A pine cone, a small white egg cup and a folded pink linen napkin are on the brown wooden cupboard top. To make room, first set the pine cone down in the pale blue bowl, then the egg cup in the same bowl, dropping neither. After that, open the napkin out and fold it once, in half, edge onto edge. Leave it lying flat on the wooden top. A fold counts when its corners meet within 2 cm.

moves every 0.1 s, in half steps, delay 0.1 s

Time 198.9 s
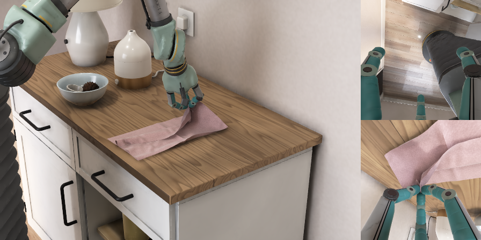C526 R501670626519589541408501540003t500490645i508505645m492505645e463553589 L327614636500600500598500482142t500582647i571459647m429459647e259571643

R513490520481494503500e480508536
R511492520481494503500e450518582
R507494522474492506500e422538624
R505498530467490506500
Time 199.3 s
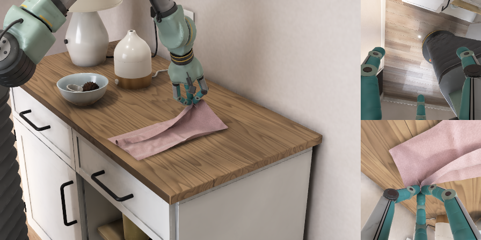C526 R504669629516593532407504537003t500490645i508505645m492505645e460554594 L327614635500600500598500481142t500582647i571459647m429459647e259571643

R500502533460488502500
R496508530457488497500
R495512526456488493500
R496514524457488491500
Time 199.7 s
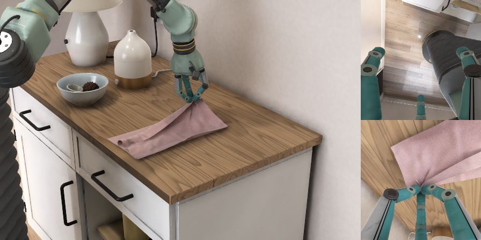C526 R504671635514599506404512527003t500490645i508505645m492505645e441568620 L326614636500600500598500481142t500582647i571459647m429459647e259571643

R496514524459488489500
R496516524459488491500
R496522524461488492500
R498528522461488492500
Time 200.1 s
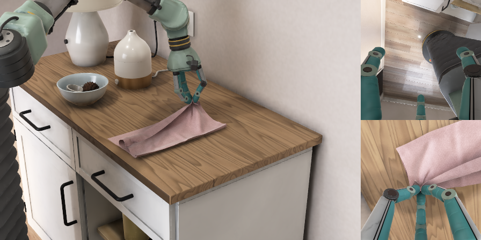C526 R504674639520596482404523515003t500490645i508505645m492505645e432584631 L326614636500600500598500481142t500582647i571459647m429459647e259571643

R497534520465488491500
R498538516469488492500
R497534512477490494500
R498524508485494496500
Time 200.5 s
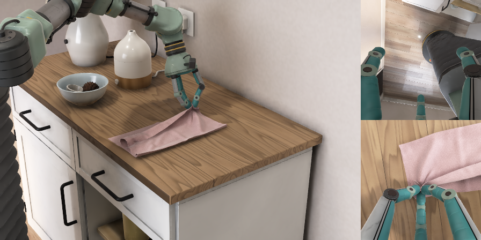C526 R504680642526591466404529504003t500490645i508505645m492505645e430596634 L326614636500600500598500481142t500582647i571459647m429459647e259571643

R499512504492498498500
hold
hold
hold
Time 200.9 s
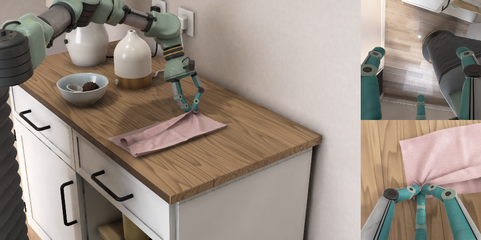C526 R504683643527588462405530501003t500490645i508505645m492505645e430603634 L326614636500600500598500481142t500582647i571459647m429459647e259571643

hold
hold
hold
R501496496
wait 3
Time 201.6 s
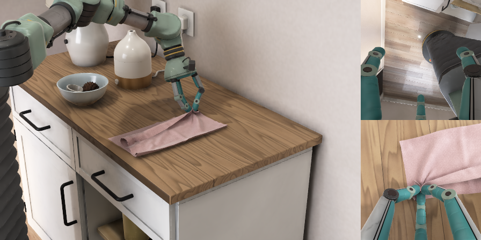C526 R504682642527588462405530501003t500490645i508505645m492505645e430603634 L326614636500600500598500482142t500582647i571459647m429459647e259571643

R498498499
R498500499t500505498i495497497m505497497
R498502499t500510495i489493493m511493493
R498502499t500512494i486492491m514492491
Rt500506496i492494494m508495494
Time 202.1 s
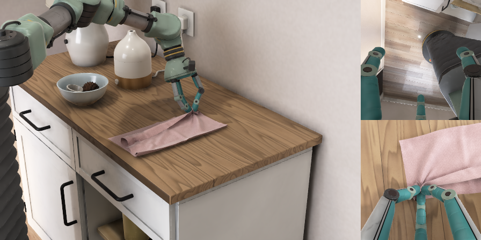C526 R504683643527588462405530501001t500491645i507505644m493504644e430603634 L326614636500600500598500481142t500582647i571459647m429459647e259571643

Rt500497500i502500500m498501500
Rt500491501i509504502m491505502
Rt500490502i510505503m489506503
hold
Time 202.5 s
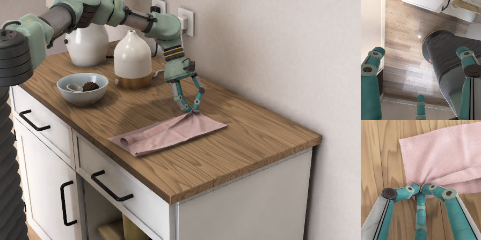C526 R504683643527588462405530501010t500486646i511506645m490506645e430604634 L326614636500600500598500481142t500582647i571459647m429459647e259571643

Rt500497501m496502501
Ri501501500
hold
R498490499501500502500
R498482501505500503500
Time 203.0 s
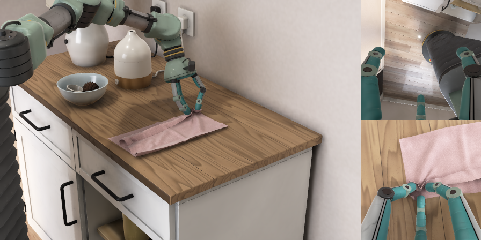C526 R504683643527588462405530501022t500480647i516509647m483510646e430603634 L326614636500600500598500481142t500582647i571459647m429459647e259571643

R496468501511500507500
R492458498516500510500t500497500i504502500m497502500
R488452484521502514500
R482454466527506517500e512408478
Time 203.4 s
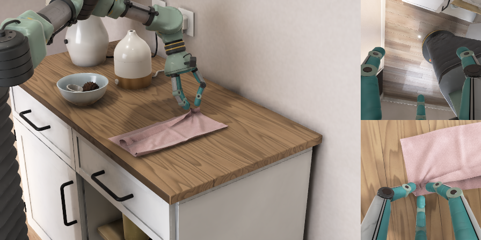C526 R503677643522593470403524504027t500478647i519511647m482511646e431594633 L326614636500600500598500482142t500582647i571459647m429459647e259571643

R475458446530510518500e519392468
R472462433534512521500m499500500e528388456
R470466426534512521500e537394446
R471470430532510521500
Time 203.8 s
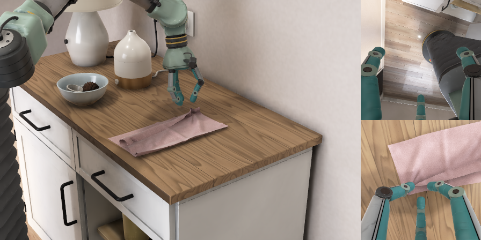C526 R498671633509599488401511514030t500477647i520511647m480511646e435574626 L326614636500600500598500481142t500582647i571459647m429459647e259571643

R475476444523508516500
R483482462515506512500
R490490481
R496494493503502503500
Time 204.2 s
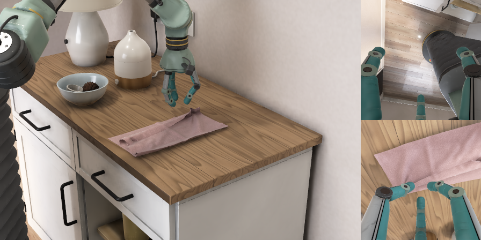C526 R494667626501600500402501518030t500477647i520511647m480511646e440563618 L326614636500600500598500482142t500582647i571459647m429459647e259571643

hold
hold
hold
R499498498500506500500t500505500i496498500m503498500
R499498502500512500500t500506500m504498500
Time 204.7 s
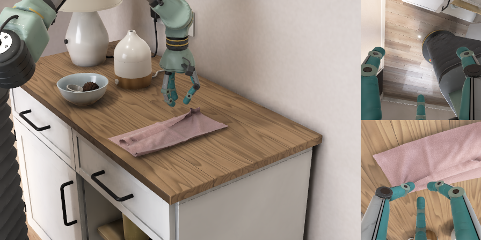C526 R494668626500600500402500519030t500477647i520511647m480511646e440563617 L326614636500600500598500482142t500582647i571459647m429459647e259571643

R500500506500524500500t500506500i496498500m504498500
R501502511500532500500t500504500i495497500m504498500
R501504513500540500500t500503499i497498499m503498499
R502504515500544500500t500510495i489493494m511494494
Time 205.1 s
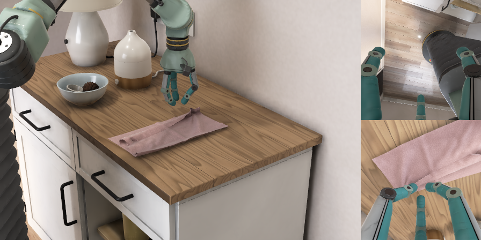C526 R494668627500600500406500533018t500484647i515509647m485509647e439566620 L326614636500600500598500481142t500582647i571459647m429459647e259571643

R502504515500546500500t500500499i499499500m502499500
R503504513500546500500t500498501
R503504513500546500500e494530517
R503504513500544500500
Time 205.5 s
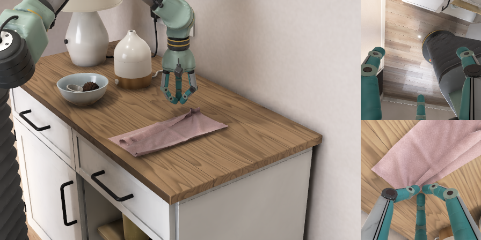C526 R495669630500600500419500558012t500486646i512507646m488507646e437572624 L326614636500600500598500481142t500582647i571459647m429459647e259571643

R503504513502544501500
R502504515500544500500
R503504513500546500500
R502504515500546500500
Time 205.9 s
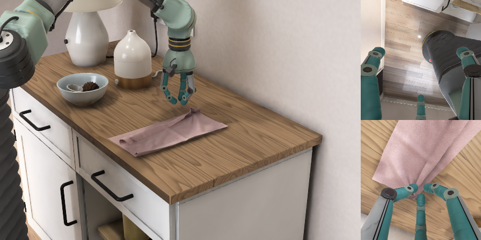C526 R496670633500600500435500576014t500485647i513507646m487507646e436575626 L326614636500600500598500482142t500582647i571459647m429459647e259571643

R503504513501546498500
R502504515501544498500
R503504513500544500500
R503504513502546501500
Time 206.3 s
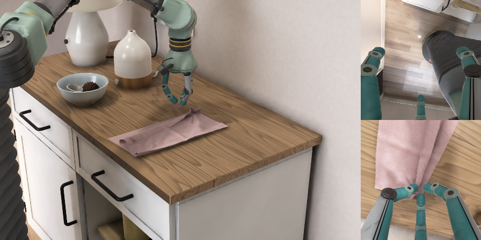C526 R496672636500600500462501593014t500485647i513507646m487507646e433582629 L326614636500600500598500482142t500582647i571459647m429459647e259571643

R503504513502546501500e502528509
R502504515500546500500e498526508
R502504515500544500500
R503504513500544500500
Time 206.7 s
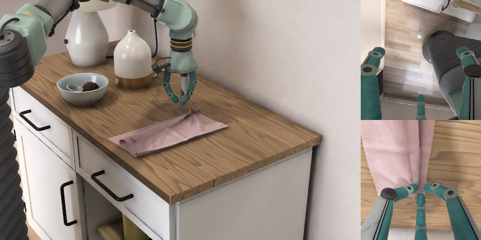C526 R497673639500600500490500600014t500485647i513507646m487507646e433586631 L326614636500600500598500481142t500582647i571459647m429459647e259571643

R503504513500544500500
R503502513500540500500
R502504509500532500500
R500502506500522500500
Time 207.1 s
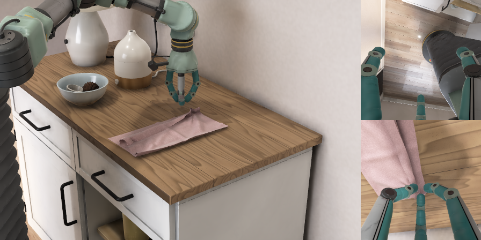C526 R498674641500600499514501599014t500485647i513507646m487507646e433590632 L326614636500600500598500481142t500582647i571459647m429459647e259571643

R499500502500512500500
hold
hold
hold
